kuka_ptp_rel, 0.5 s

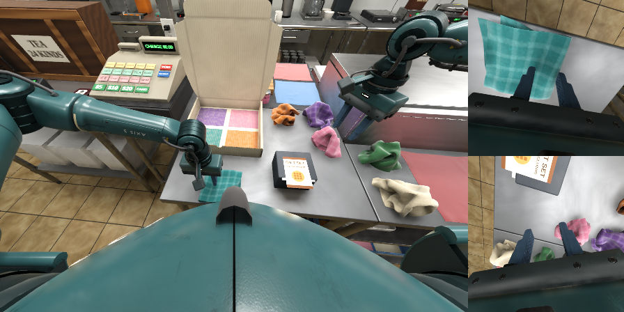R joints 126 61 -123 109 -74 84 -73, 426 -306 203, 0 0 -100, 91 42 0, 44. L joints 92 31 -113 116 -99 67 -99, 360 87 33, -1 -4 -100, 10 99 -4, 37. Torso joints 435. Base. Head 0 52. Camera 104 0 496, 62 0 -79, 0 -100 0

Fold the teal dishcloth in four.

R: PTP_REL {A1 0.02, A2 -0.01, A3 0.01, A4 0.05, A5 0.00, A6 0.01, A7 0.06}
L: PTP_REL {A1 0.72, A2 -7.09, A3 2.18, A4 -2.42, A5 2.40, A6 3.57, A7 4.11}
L: GRIP(39.7)
